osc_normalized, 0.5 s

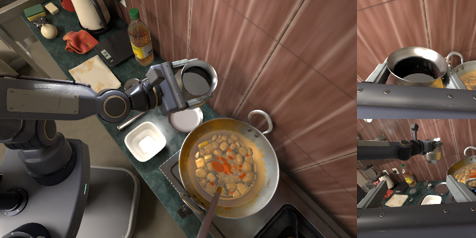R 348 -62 427, 21 97 -7, 92 -22 -33, 110. L 546 326 396, 82 51 -25, 44 -85 -30, 85. Camera 520 28 841, -4 39 -92, 100 8 0

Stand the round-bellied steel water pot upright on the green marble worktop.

[0.000, 0.004, 0.000, 0.000, 0.000, 0.000, -1.00, -0.412, 0.563, -0.083, -0.328, -0.234, 0.231, -0.38]
